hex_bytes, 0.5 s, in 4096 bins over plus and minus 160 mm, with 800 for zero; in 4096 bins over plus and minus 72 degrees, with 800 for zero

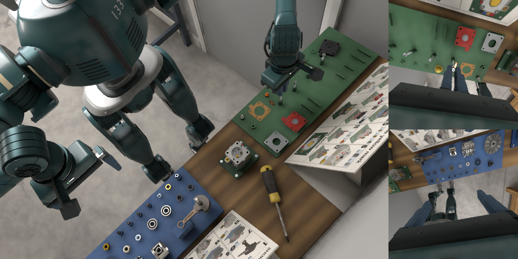R -333 590 162, 0 100 0, -74 0 -67, 110. L 82 793 460, 0 100 0, -74 0 -67, 8. Base. Camera 888, -18 89 41, 98 20 0

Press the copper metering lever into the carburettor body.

800800800800800800000873BE3554800800800FFF800800800
